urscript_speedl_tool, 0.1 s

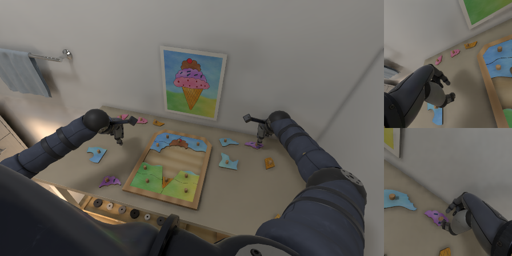R 322 608 589, 0 100 -1, 25 1 97, 11, tips 15 28 124, 15 66 125, 7 44 74, -10 40 66, -22 39 59. L -273 582 543, 1 100 1, 13 1 -99, 12, tips 15 -28 124, 15 -66 125, 6 -44 74, -10 -40 66, -22 -39 59. Base. Camera 656, 2 68 73, 100 -4 0

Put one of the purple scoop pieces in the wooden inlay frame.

speedl(in_tool([0.000, 0.000, 0.000, 0.00, 0.00, 0.00]), a=5) # right
rq_move(225) # right
set_thumb([0.000, 0.000, 0.000]) # right
set_index([0.000, 0.000, 0.000]) # right
set_middle([0.000, 0.000, 0.000]) # right
set_ring([0.000, 0.000, 0.000]) # right
set_little([0.000, 0.000, 0.000]) # right
speedl(in_tool([-0.141, -0.004, -0.003, 0.01, -0.02, -0.71]), a=5) # left
rq_move(223) # left
set_thumb([0.000, 0.000, 0.000]) # left
set_index([0.000, 0.000, 0.000]) # left
set_middle([0.000, 0.000, 0.000]) # left
set_ring([0.000, 0.000, 0.000]) # left
set_little([0.000, 0.000, 0.000]) # left
set_base([0.000, 0.000, 0.00])
